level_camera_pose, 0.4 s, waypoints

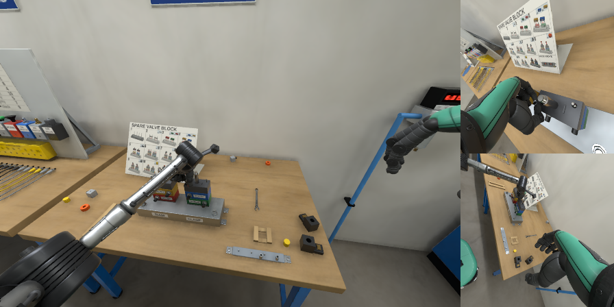R 301 155 190, 0 100 -1, -60 1 80, 62, tips 15 8 124, 21 85 125, 4 85 125, -13 85 122, -28 88 109. L -170 441 486, 1 100 -1, 64 -1 -77, 0, tips 18 -37 105, 19 -58 108, 6 -44 72, -10 -40 63, -21 -39 57. Base. Camera 600, 0 52 85, 100 -1 0
R575539297500600499440501580062t500500500i500500500m500500500r500500500l500500500 L458610372501600499564499423000t500500500i500500500m500500500r500500500l500500500 B500500500

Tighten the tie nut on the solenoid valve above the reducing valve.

R576539298500600499440501580062 L458610372500600498497498400000t501486492i503516490m500500495r500500496l500500496
